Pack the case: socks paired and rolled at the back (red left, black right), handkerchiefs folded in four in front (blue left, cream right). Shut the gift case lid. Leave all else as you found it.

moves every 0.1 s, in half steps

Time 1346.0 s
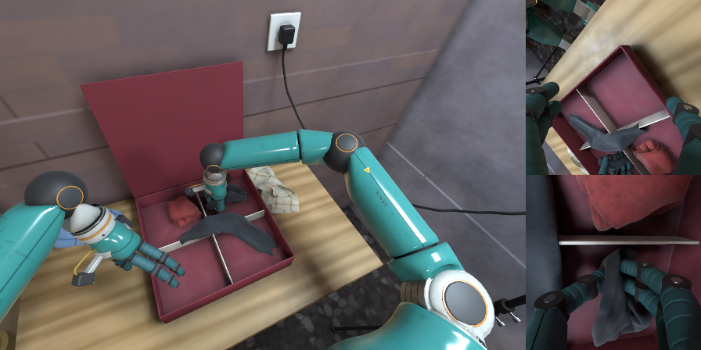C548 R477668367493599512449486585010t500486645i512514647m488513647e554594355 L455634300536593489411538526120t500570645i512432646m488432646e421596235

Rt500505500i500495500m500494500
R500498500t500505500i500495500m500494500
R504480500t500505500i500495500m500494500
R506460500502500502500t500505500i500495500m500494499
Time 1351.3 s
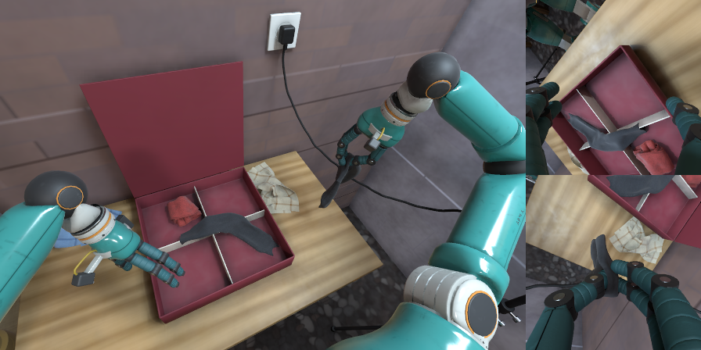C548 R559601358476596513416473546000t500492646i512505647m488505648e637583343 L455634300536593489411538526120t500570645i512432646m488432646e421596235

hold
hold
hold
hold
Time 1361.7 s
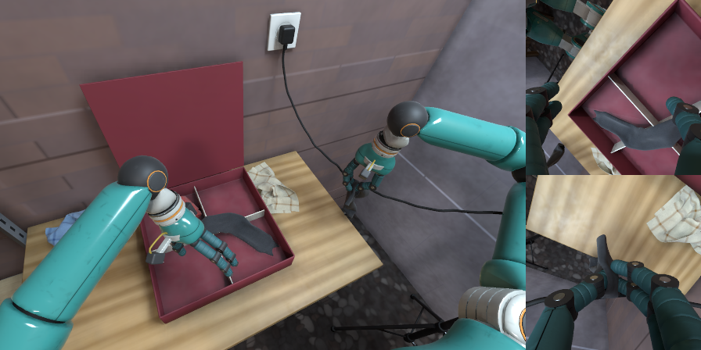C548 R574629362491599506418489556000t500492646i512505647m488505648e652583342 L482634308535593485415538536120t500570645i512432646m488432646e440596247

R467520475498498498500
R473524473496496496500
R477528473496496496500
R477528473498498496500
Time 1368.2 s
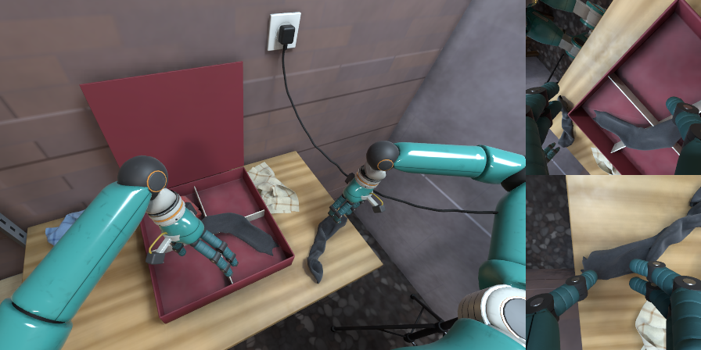C548 R575658358490599493417488446036t500473645i512526647m488526647e653591344 L482634308535593485415538536120t500570645i512432646m488432646e440596247

R511512526502488498500
R506506508
hold
hold
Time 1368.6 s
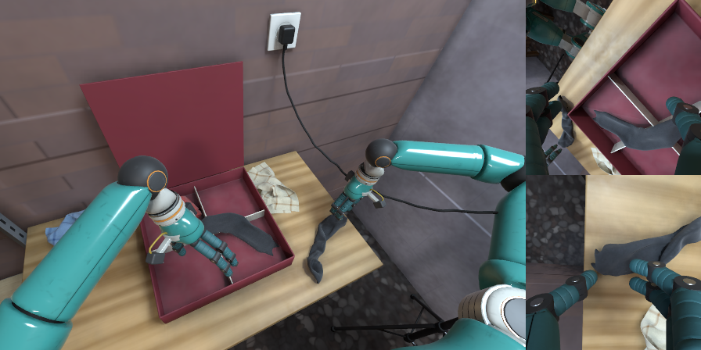C548 R577660361491599493420489442036t500473645i512526647m488526647e653592344 L482634308535593485415538536120t500570645i512432646m488432646e440596247

R496508498502502498500t500501500i500499500m500499500
R494518494502502496500
R492522492502504496500t500504499i500497499m500497499
R492520492504506496500t500501500i500499500m500499500
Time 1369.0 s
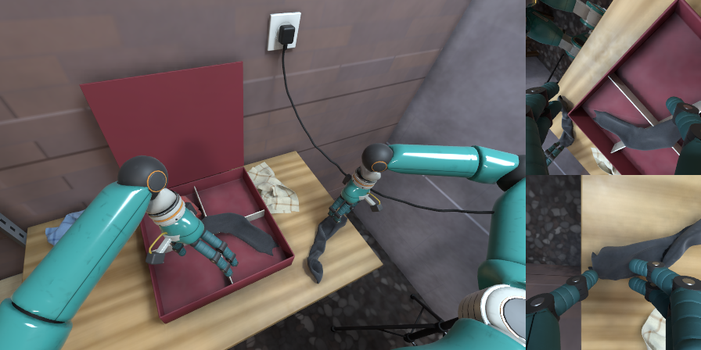C548 R576663360494600495418492443033t500474645i512525646m488525646e651592345 L482634308535593485415538536120t500570645i512432646m488432646e440596247

R494520494504504496500
R496522494502504496500
R496522496
R498518498502500498500
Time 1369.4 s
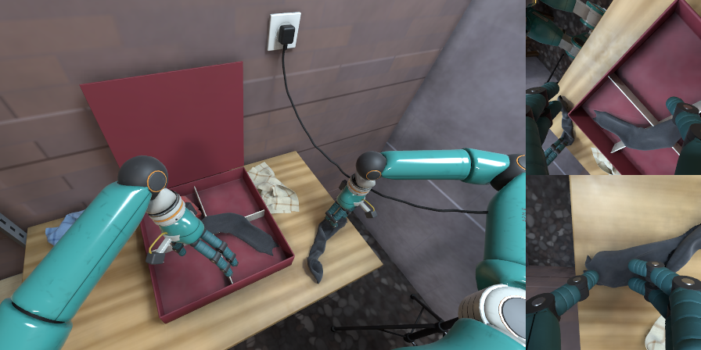C548 R575668359496600497416495445033t500475645i512524646m488524646e649594347 L482634308535593485415538536120t500570645i512432646m488432646e440596247

R500518500
R500516500
R500510500
R500504500
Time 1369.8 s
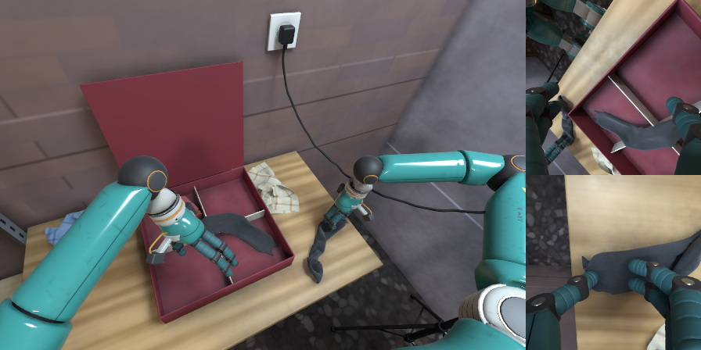C548 R575671359497600498417496445032t500475645i512524646m488524646e648595347 L482634308535593485415538536120t500570645i512432646m488432646e440596247

hold
hold
R504502502t500504500i500495500m500495500
R510502504t500508500i500491500m500491500
R512502506498502502500t500502500i500498500m500498500
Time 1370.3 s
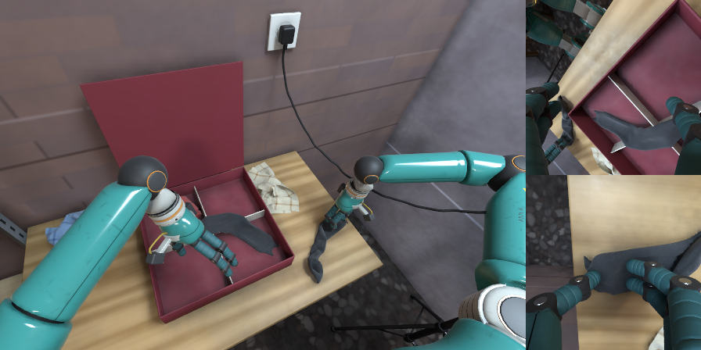C548 R575671359497600498417496445028t500477645i512522647m488522647e649595347 L482634308535593485415538536120t500570645i512432646m488432646e440596247

R510502508496500504500t500506499i500495499m500495499
R510502508496500508500t500509497i500492497m500492497
R510500508494500510500t500509497
R506500504t500507498i500494498m500494498
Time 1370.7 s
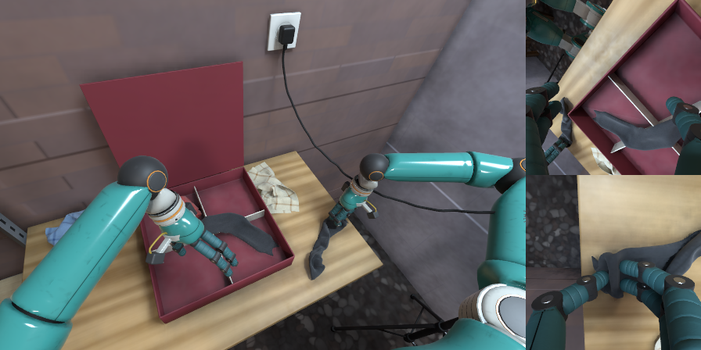C548 R578671361492600494417490445008t500488642i512513644m488513644e653595345 L482634308535593485415538536120t500570645i512432646m488432646e440596247

Rt500504499i500496499m500496499
R500500500t500503500i500497500m500497500
Ri500497500m500497500
Rt500502500i500497500m500497500
Rt500503500i500497500m500497500
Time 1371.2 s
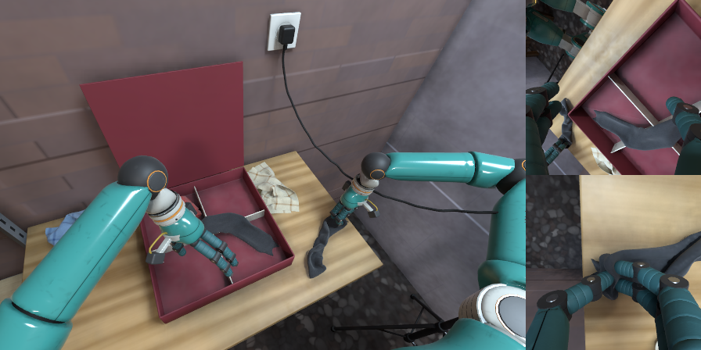C548 R578671361491599494417489446000t500493642i512508644m488508644e653595345 L482634308535593485415538536120t500570645i512432646m488432646e440596247

Rt500503499
Rt500504499i500497499m500497499
Rt500504499i500496499m500496499
hold
R500496500m500496499
R496476494500500502500t500505498i500496499m500495499
R490454488498500504500
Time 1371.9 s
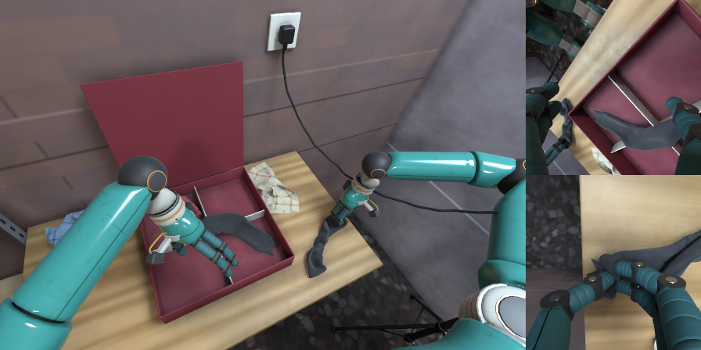C548 R578669361491599494417489446000t500493643i512508645m488508645e653594344 L482634308535593485415538536120t500570645i512432646m488432646e440596247

R488446486498500504500
R488446486498500504500i500495498m500495498
R488448486496500504500
R488446486
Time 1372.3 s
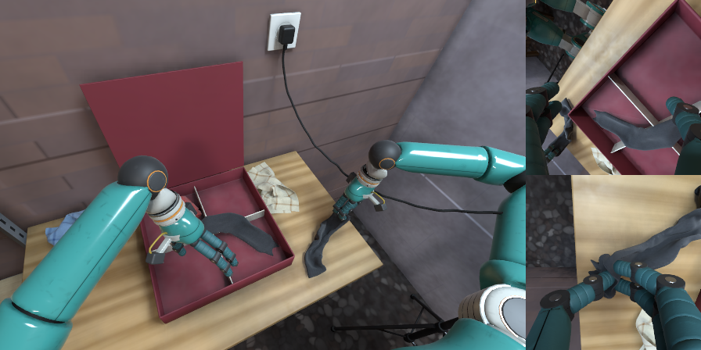C548 R576658358488599492417486446000t500493643i512507645m488507645e654592343 L482634308535593485415538536120t500570645i512432646m488432646e440596247

R488448486498500502500e498482496
R486446484498500504500
R483446478496500504500
R477446471496500504500
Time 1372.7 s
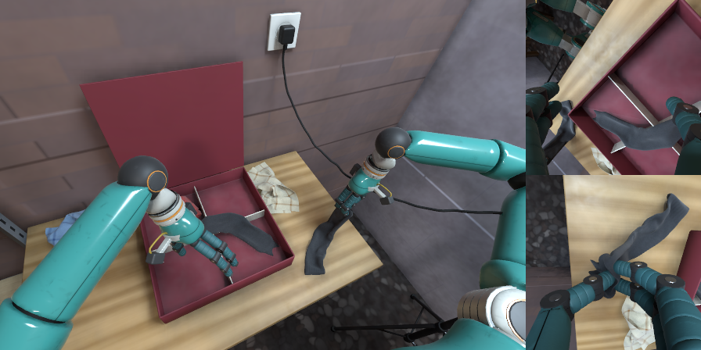C548 R572645354485598490418482446000t500493643i512507645m488507645e654588342 L482634308535593485415538536120t500570645i512432646m488432646e440596247

R473444471496500506500
R473446471
R473444471496500504500
R473444471496500506500
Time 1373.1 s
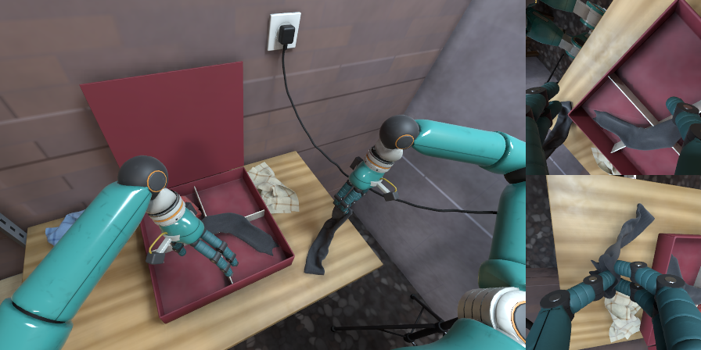C548 R567634348482598488418479446000t500493643i512507645m488507645e650586344 L482634308535593485415538536120t500570645i512432646m488432646e440596247

R473444471496500506500
R475446469498500504500e480478502
R475446469498500504500e480476502
R477448469496500504500e480480502
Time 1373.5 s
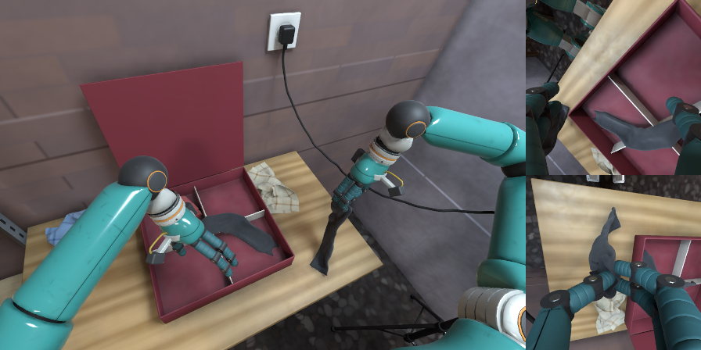C548 R560621341478597486419474447000t500493643i512507645m488507645e646581344 L482634308535593485415538536120t500570645i512432646m488432646e440596247

R477454471496500504500
R475458471496500506500
R475458469496500506500
R477462469496500504500
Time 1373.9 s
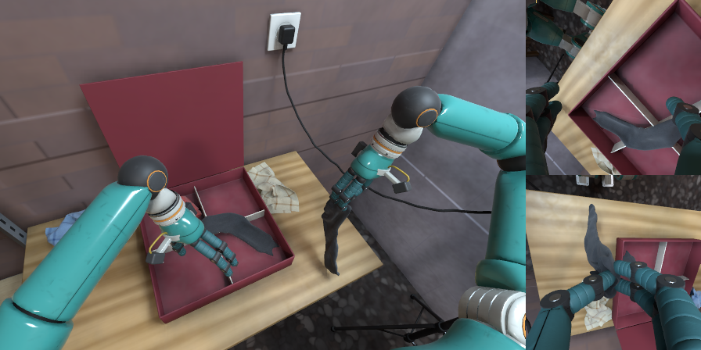C548 R555611334475595483420470448000t500493643i512507645m488507645e641578345 L482634308535593485415538536120t500570645i512432646m488432646e440596247

R475460469498500506500
R473458469496500506500
R475458471496500504500
R475458471496500504500
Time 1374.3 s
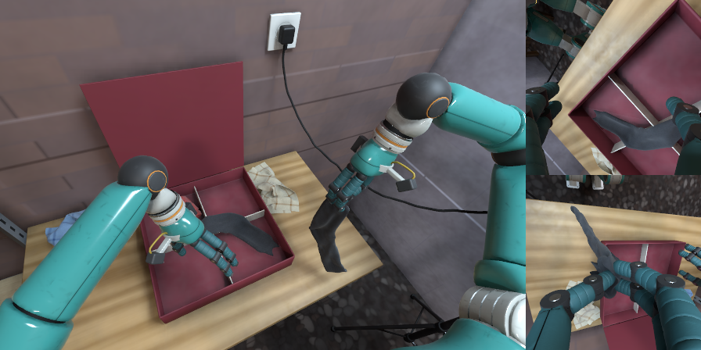C548 R549602327471594481421466449000t500494643i512507645m488507645e635574345 L482634308535593485415538536120t500570645i512432646m488432646e440596247

R475460471498500506500
R477462473498500506500e478476496
R486476484
hold
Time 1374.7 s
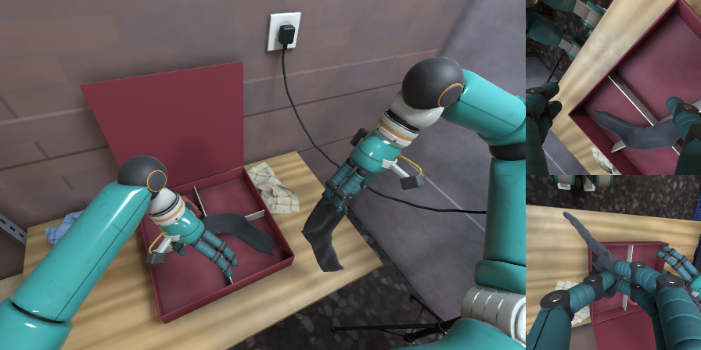C548 R545594322469593480422463449000t500494643i512507645m488507645e631570345 L482634308535593485415538536120t500570645i512432646m488432646e440596247

R500500500
hold
hold
hold
